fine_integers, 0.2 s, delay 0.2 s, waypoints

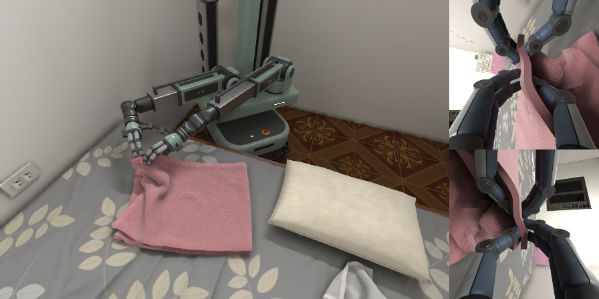R 403 -683 126, 98 -2 -21, 21 -7 98, 0, tips 0 -8 146, 12 6 147, -12 7 147. L 439 -651 111, 32 -91 -25, -31 15 -94, 6, tips 0 12 146, 12 -12 147, -12 -9 148. Camera 1068 -612 775, -63 28 -73, 39 92 1
40326,-68311,12632,14246,13078,11312,0,0,-843,14560,1152,560,14677,-1151,651,14669,43904,-65147,11058,-7097,23374,-18824,579,0,1244,14585,1152,-1189,14748,-1151,-902,14762

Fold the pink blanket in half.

40335,-68333,12658,14286,13104,11294,0,0,-99,14212,1152,84,14421,-1151,152,14421,43764,-65101,10755,-7042,23259,-18947,0,0,-1598,13105,1152,1372,13652,-1152,1681,13554
